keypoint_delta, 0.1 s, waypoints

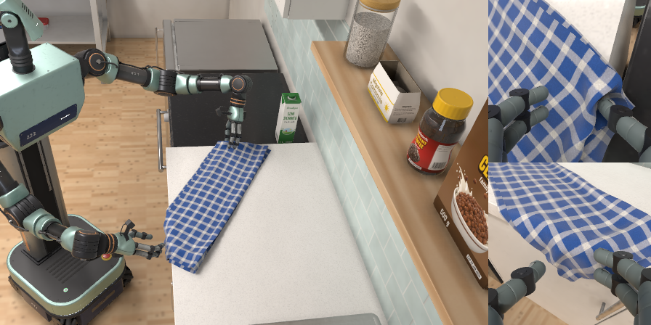R -179 1264 954, 73 50 46, 61 -18 -78, 50, tips 0 -34 145, 12 33 147, -12 33 147. L 54 1252 1454, -12 87 -49, -31 43 85, 52, tips 0 39 146, 12 -30 147, -12 -30 147. Camera 2194, 6 68 73, 100 -9 0

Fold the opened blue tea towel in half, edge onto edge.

R501466495496501505504499495t500497500i500504500m500503500 L500467493505497493500503506t500493500i500500500m500500500
